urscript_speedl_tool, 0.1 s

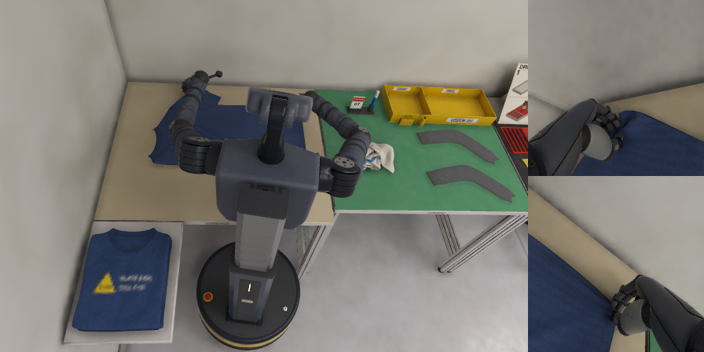R 280 1318 1299, -1 100 4, -3 -4 100, 0, tips 16 43 121, 21 58 125, 4 57 124, -13 55 122, -28 56 109. L -225 1324 1375, -1 100 2, 53 3 -85, 11, tips 17 -41 120, 21 -68 125, 4 -67 124, -13 -67 122, -28 -68 109. Base. Camera 1338, 7 82 56, 100 -9 0

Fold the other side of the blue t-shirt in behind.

speedl(in_tool([0.000, 0.000, 0.000, 0.00, 0.00, 0.00]), a=5) # right
rq_move(255) # right
set_thumb([0.000, 0.000, 0.000]) # right
set_index([0.000, 0.000, 0.000]) # right
set_middle([0.000, 0.000, 0.000]) # right
set_ring([0.000, 0.000, 0.000]) # right
set_little([0.000, 0.000, 0.000]) # right
speedl(in_tool([0.001, 0.007, 0.002, 0.04, 0.02, 0.00]), a=5) # left
rq_move(245) # left
set_thumb([0.000, 0.000, 0.000]) # left
set_index([0.002, 0.009, 0.000]) # left
set_middle([0.000, 0.000, 0.000]) # left
set_ring([0.000, 0.011, 0.000]) # left
set_little([0.000, 0.000, 0.000]) # left
set_base([0.000, 0.000, 0.00])
